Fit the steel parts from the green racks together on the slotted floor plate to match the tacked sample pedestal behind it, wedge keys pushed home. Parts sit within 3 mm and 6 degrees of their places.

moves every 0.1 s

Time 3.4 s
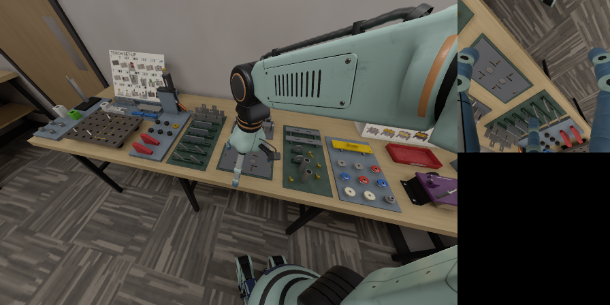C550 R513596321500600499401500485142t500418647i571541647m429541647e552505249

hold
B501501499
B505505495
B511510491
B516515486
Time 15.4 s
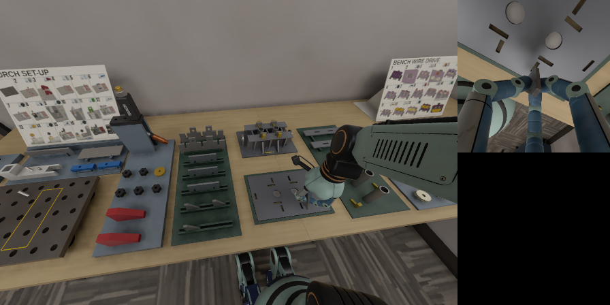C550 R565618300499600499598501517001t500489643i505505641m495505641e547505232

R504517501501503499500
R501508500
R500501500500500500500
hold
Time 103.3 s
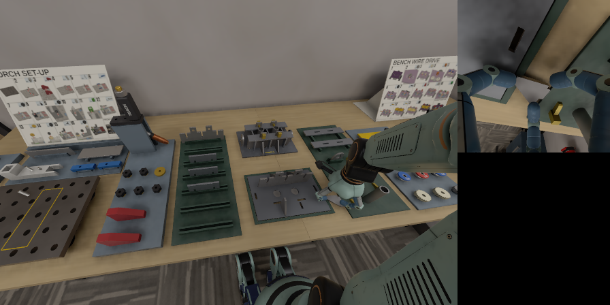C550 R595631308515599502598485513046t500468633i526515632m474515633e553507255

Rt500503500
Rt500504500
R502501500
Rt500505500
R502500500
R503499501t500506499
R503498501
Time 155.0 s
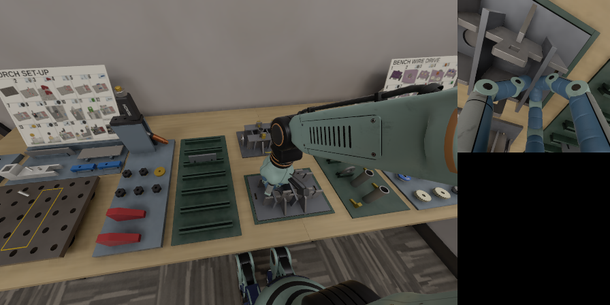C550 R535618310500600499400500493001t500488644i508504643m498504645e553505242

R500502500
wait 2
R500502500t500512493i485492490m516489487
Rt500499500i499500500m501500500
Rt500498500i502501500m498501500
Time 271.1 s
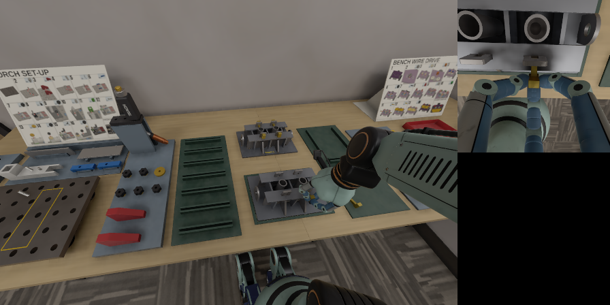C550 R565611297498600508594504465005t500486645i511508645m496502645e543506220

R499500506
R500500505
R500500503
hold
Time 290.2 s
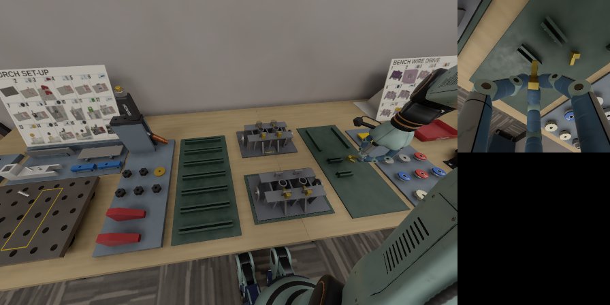C550 R618604333498600502591501541008t500486645i512507645m494504643e566513269

R484494500500482501500
R484494500500482501500
R483494501500481501500
R484495501500481500500
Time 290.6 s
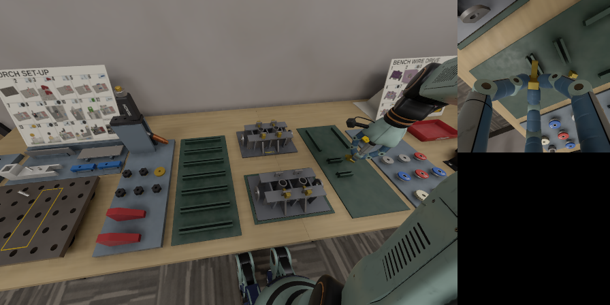C550 R611602333497600501576502565008t500486645i512507645m494504643e563511267

R484495500500482500500
R484495501500482501500i489488492m507495496
R484495501500482501500
R484496501500482501500
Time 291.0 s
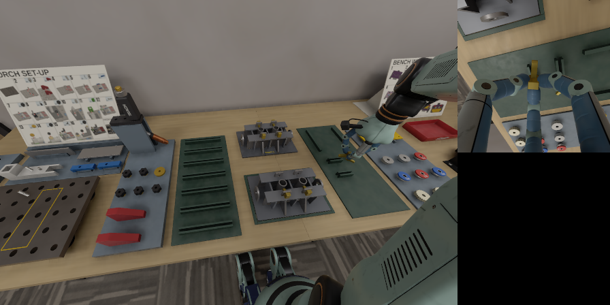C550 R604600333496600501555502584008t500486645i512507645m494504643e560510264

R484496500500481501500
R484496500500481501500
R484497501500482501500
R484497501500482500500
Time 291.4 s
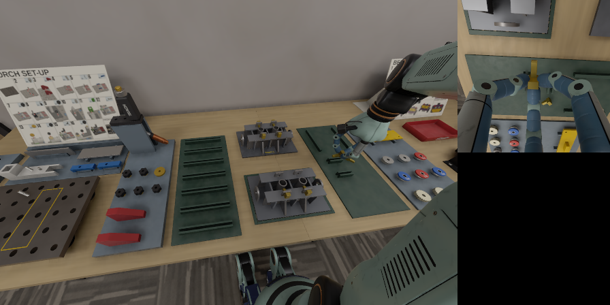C550 R597598333495600500529502596008t500485645i512507645m494504643e558509262

R484497501500482500500
R484497500499481501500
R484498500499481501500
R483498501500482501500
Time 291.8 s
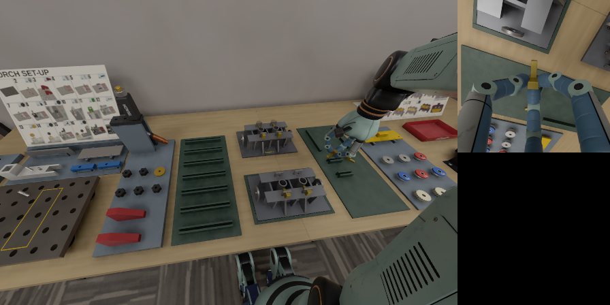C550 R590597333495600498501502600008t500485645i512507645m494504643e556509260

R483499501500482501500
R484499501500482500500t501512494m506496496
R484499501500481500500
R484499501500481501500
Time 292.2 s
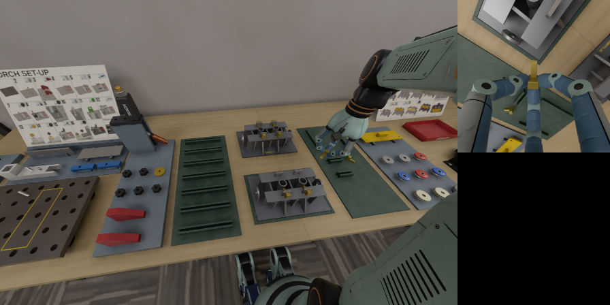C550 R582597334496600497473502596008t500485645i512507645m494504643e554508259

R484500501499482501500
R484501501499482500500
R484502501500482500500
R483502500500481501500
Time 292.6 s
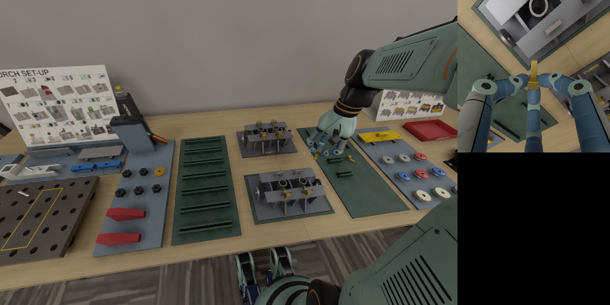C550 R575597334497600495447503585008t500485645i512507645m494504643e553508258

R484502500499482501500t501512494m505496497
R484504501499482500500
R483505501500482500500
R484506501500482500500
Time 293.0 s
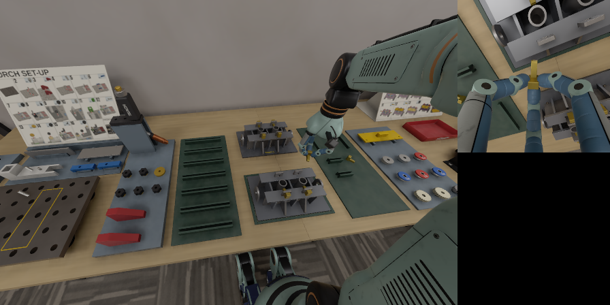C550 R568599334498600493426503567008t500485645i512507645m494504644e553508258

R484508501500481500500
R484512501500482500500
R486516500499484500500
R490519500499488501500t501513494i488488492m504496497
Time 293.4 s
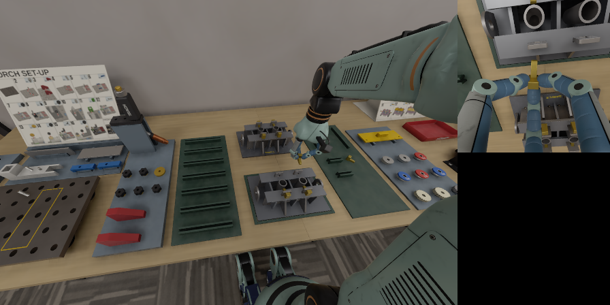C550 R561604334501600493410504544008t500485645i512507645m494504644e552508259

R493521501500493501500
R497516501501497500500
R499508500t501512494i488488491
R500502499500500500500
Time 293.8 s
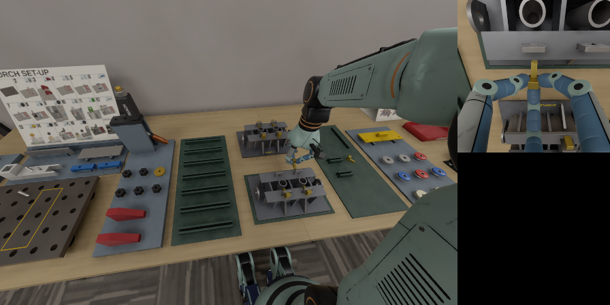C550 R560610334501600493408503538008t500486646i512507645m494504644e552509261

hold
hold
R500500497500497500500
R500501494500495500500
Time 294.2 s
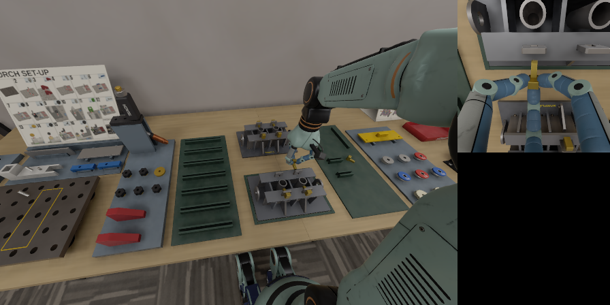C550 R560611334501600493407503536008t500486646i512507645m494504644e552509261

R500501493
R500500494500499500500
R501500496t501512493m503496497
R501500496t501512493i488487491
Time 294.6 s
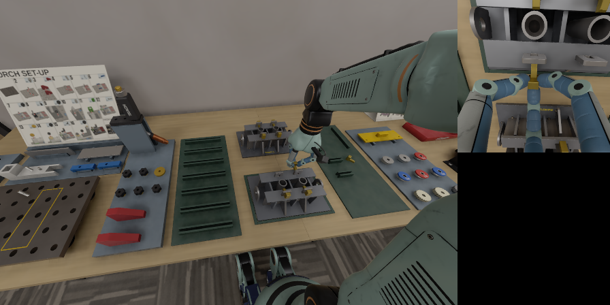C550 R560611331501600493406503534008t500486646i512507645m493504644e552508259

R501500495t501512493
R501500493t501512494
R501500493
R500500495t501512494m503497498
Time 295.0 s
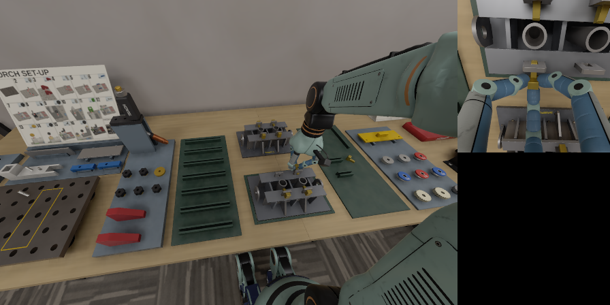C550 R560611328501600493406503534008t500485645i512507645m493504643e552508257

R500500497t501512494
Rt501512494
Rt501512494
Rt501512494
Rt501509496i490491494m502498499
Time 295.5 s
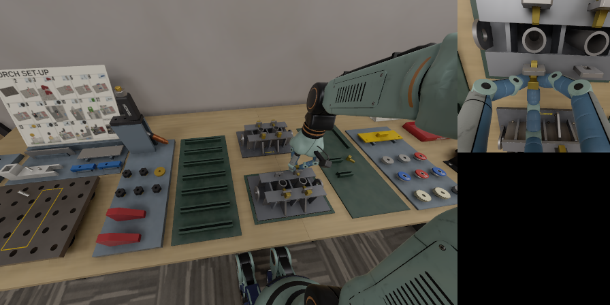C550 R560611328501600493406503534008t500485645i512507645m493504643e552507256

Rt500503498i497497498m501499499
Rt500499500i501500500m499501500
Rt500497500i503501500m497502500
Rt500495500i504502500m496503500
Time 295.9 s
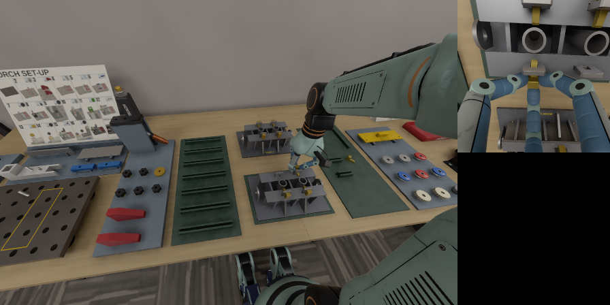C550 R560611328501600493406503534013t500483646i514508646m491505643e552507256

Rt500485500i513507500m485509502
Rt500488501i512507501m485509503
Ri509505501m487507503
hold
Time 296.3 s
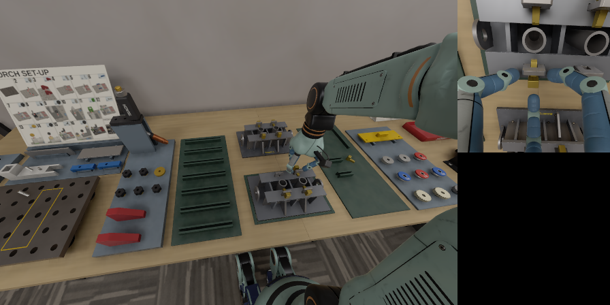C550 R560611328501600493406503534041t500470647i525514646m477513646e552507256

Rm496502500
Rm498501500
Rm499501500
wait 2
R501501495504502500500
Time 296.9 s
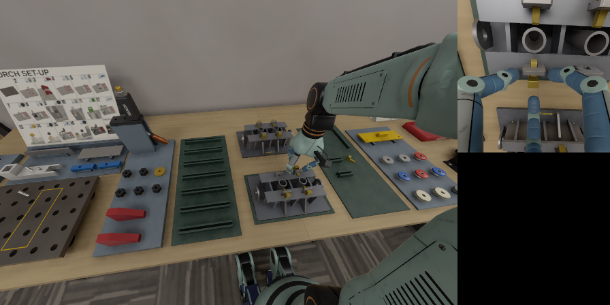C550 R560611328501600493406503534043t500470647i526515646m474515646e552507256

R502501490508504501500
R502500487506503501500
R502500488
R501500491
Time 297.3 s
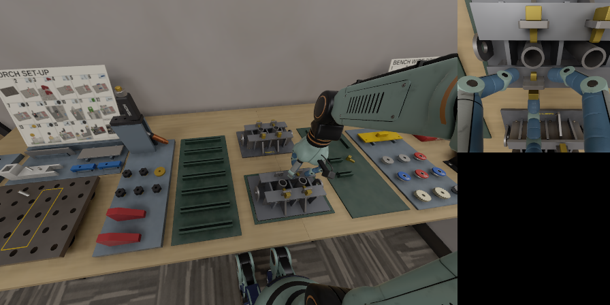C550 R561611323500600500407500537044t500470647i526515646m474515646e551506248

R501499492
R501500493
R501500495
hold
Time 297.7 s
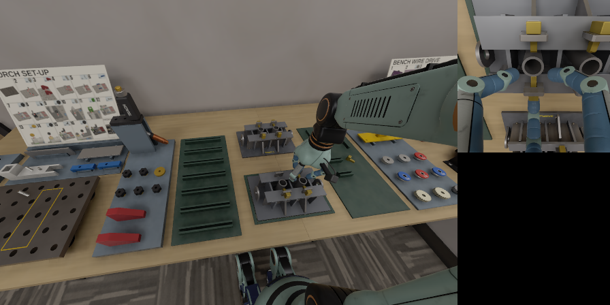C550 R561611320500600500407500537044t500470647i526515646m474515647e551505246

hold
hold
R500499502
R500497503t500505500i496498500m504497500
R500488503
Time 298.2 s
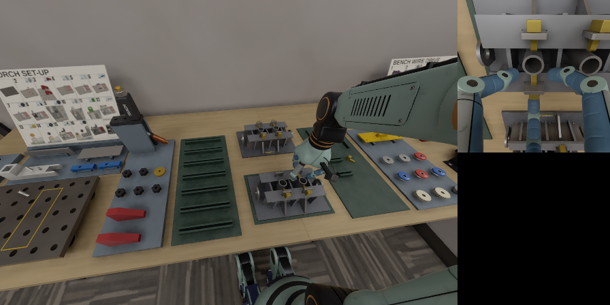C550 R561611321500600500407500537042t500471647i525514646m475515647e551505246

R502479502t500505500i496498500m504497500
R511478504500497500500t500505500i496498500m505498500
R522482510500493500500t500504500i496498500m504498500
R534491516500489500500t500502499i498499499m503499499
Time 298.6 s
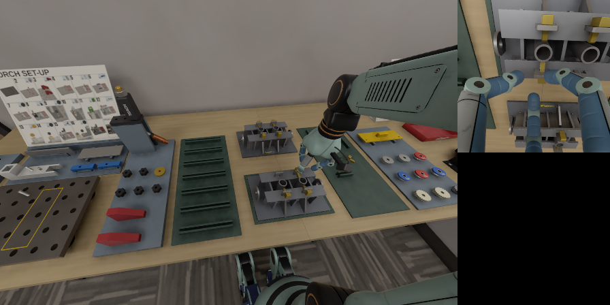C550 R566602323500600500405500533030t500477647i520512646m480512647e550505245

R543500520500486500500t500506498i492496497m508495497
R546507521500485500500t500502499i498499499m503498499
R547511522500485499500t500506498i493496497m507496497
R547513522500485499500t500497501i503502501m497502501
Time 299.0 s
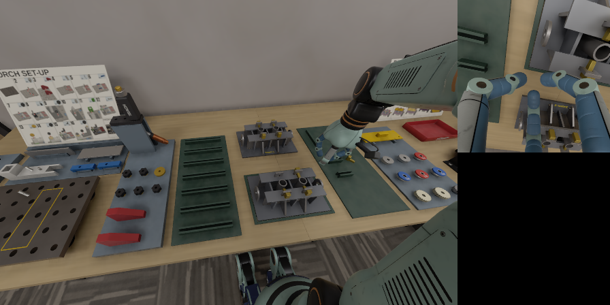C550 R586604332499600500401499511020t500481645i516509645m485508645e554508259

R545515521500485499500t500498502i503501502m497502502
R545517520501485499500i504502503
R545517520501486499500t500499501
R544518521500486499500
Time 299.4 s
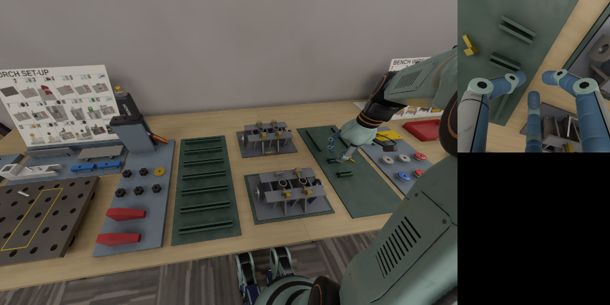C550 R605610342499600500401499489025t500479647i519511647m482510647e564514273

R544519521500485499500
R543519520501486499500
R539518518501488499500
R530515514501490499500
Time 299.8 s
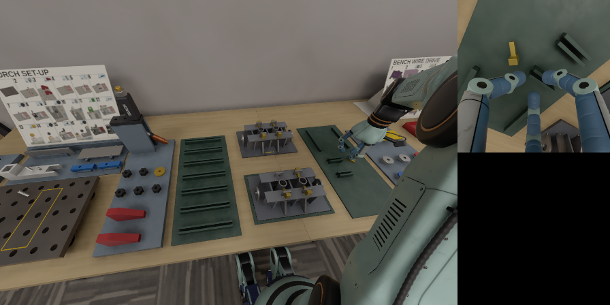C550 R623618350499600500405499469026t500479647i519511647m482510647e576524285

R521511510501493499500
R511506505500496499500
R503502502
hold
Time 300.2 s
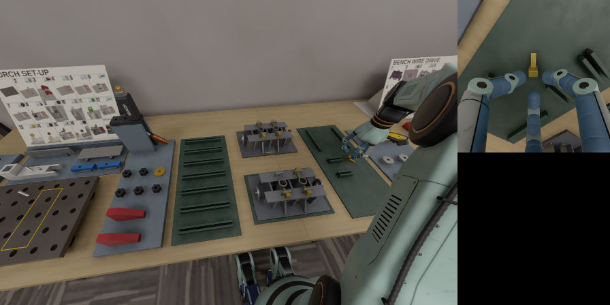C550 R629621353499600500407499462026t500479647i519511647m482510647e581527288

hold
R500507501501502500500
R500514501501503500500t500502499i498499499m501499499
R500516501500502500500t500501500i498499500m501499500
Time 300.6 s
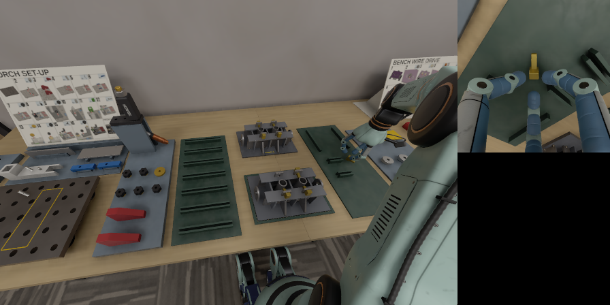C550 R629624353499600501406500465025t500479647i518511647m482510647e581528289

R500515501t500501500
R500509500
hold
hold
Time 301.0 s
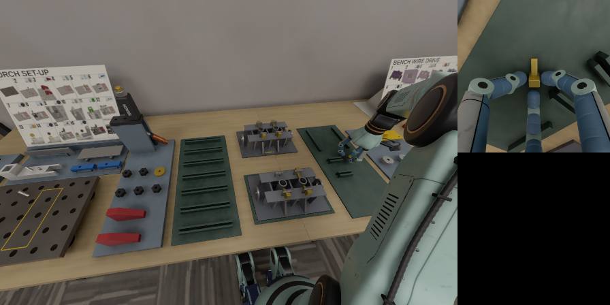C550 R629628353500600500406500465023t500480647i517510647m483509647e582529290

Rt500505500i495497500m505498500
hold
Rt500505500i495497500m505497500
Rt500501500i499499500m505497500
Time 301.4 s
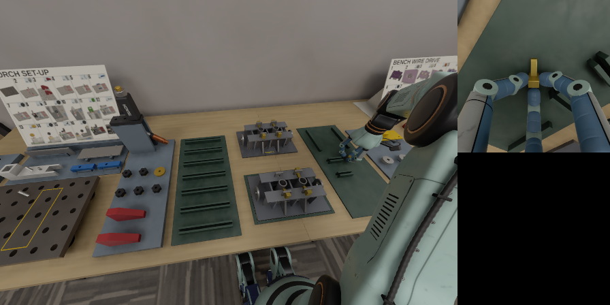C550 R629628353500600500406500465014t500484647i513508648m488507647e582529290

Rm505497500
Rm505497500
Rm505497500
Ri499499499m505497499
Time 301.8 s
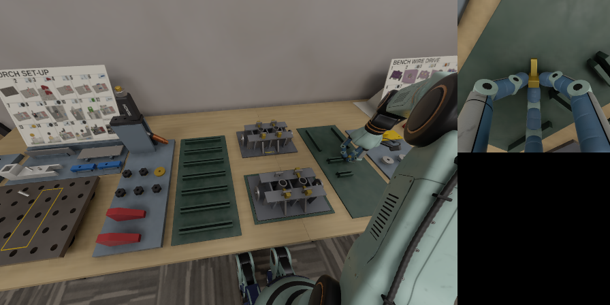C550 R629628353500600500406500465011t500484647i514508648m493504647e582529290

Rt500506497i492495496m506497496
Rt500511495i486492492m510494492
Rt500515493i481489489m514492489
Ri483489490
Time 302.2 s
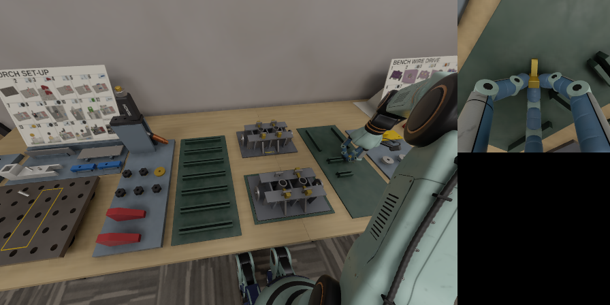C550 R629628353500600500406500465006t500486646i511508646m496503645e582529290

R500498500m512493491
R498489499
R494478498500502500500
R481470496500505499500
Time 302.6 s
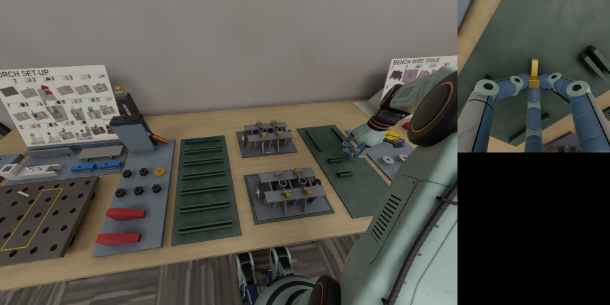C550 R627622353500600501405500467006t500486646i511508647m496503645e580527288

R468467493499508499500
R459471490499510500500
R454476489499511500500
R451480488499512500500i485487490m511493493
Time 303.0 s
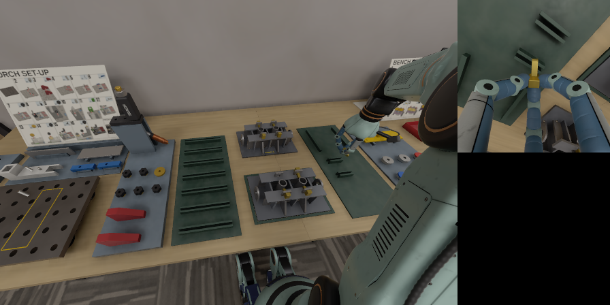C550 R609610348501600500402501482005t500486646i511508646m496503645e569518279

R450483488498512500500
R449485488498512500500
R449488489498512500500
R448489488498513500500
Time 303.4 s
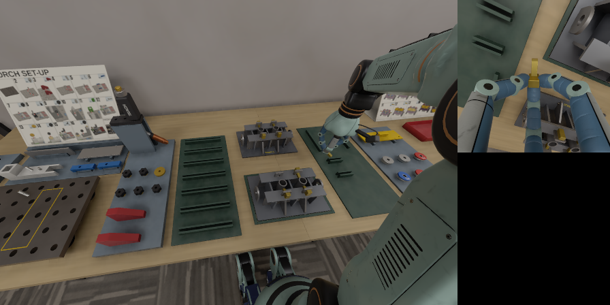C550 R587604343502600497400502501006t500486646i511508646m496502645e558512269

R447491488499513500500
R448494488499513500500
R448496488498513501500
R447499489498513501500
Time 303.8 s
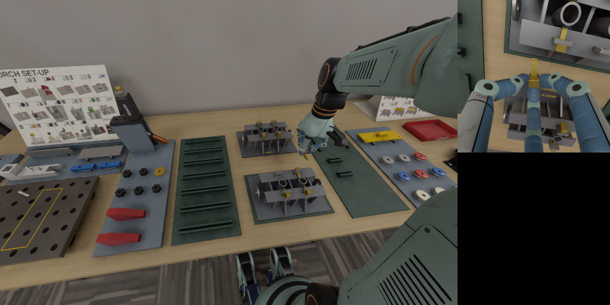C550 R564601337502600495402503520006t500486646i511508646m496502645e553508260

R448503488499513501500
R451509489499512501500
R457515491498510501500t500513493i485486490m511494493
R471520494499507501500
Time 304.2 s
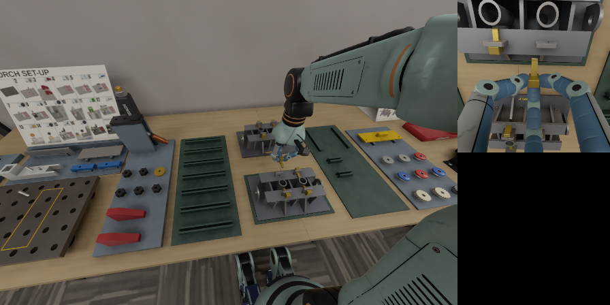C550 R544606332502600493407504536006t500486646i511508647m496503645e551508258

R486520497
R495513499500501501500
hold
hold
hold
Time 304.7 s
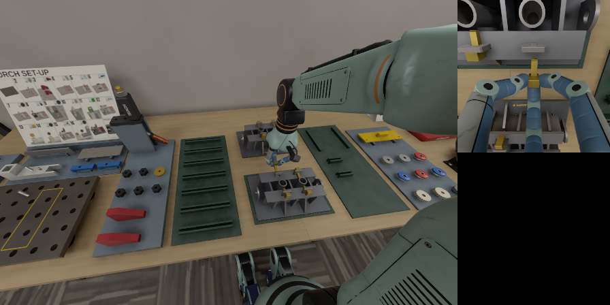C550 R542610332501600493407504538006t500486646i511508647m496503645e550508259

R501501497500498500500
R501502494500496500500
R501501494500497500500
R501500495t500514493i485486489m510495494
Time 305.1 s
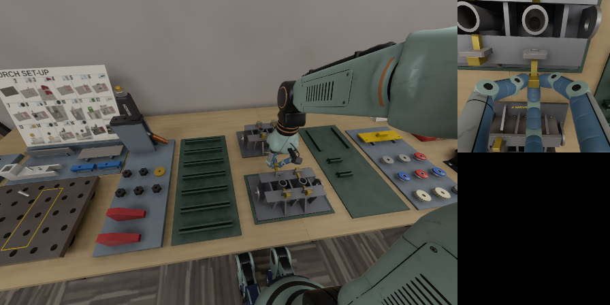C550 R542611330501600493406503534006t500486646i511508647m496503645e551508258

R501500496
R500500496
R500500495
R501500494
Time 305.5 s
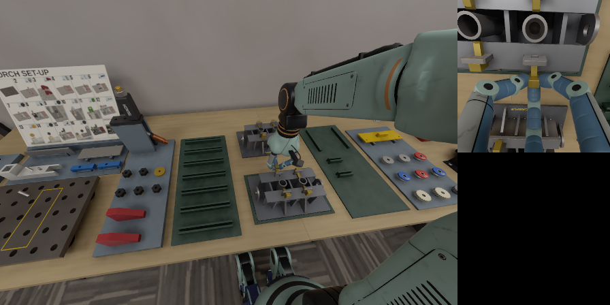C550 R543611328501600493406503534006t500486646i511508647m496503645e551507256

R501500494
R501500494
hold
R500500499
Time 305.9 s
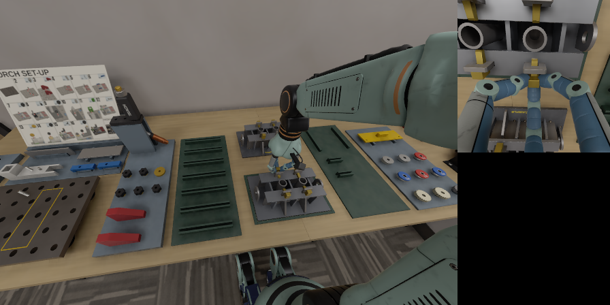C550 R543611326501600493406503534006t500486646i511508647m496503645e551507254

Ri485485489
hold
Rt500510495i488489492m507496496
Rt500504499i496496498m502499499
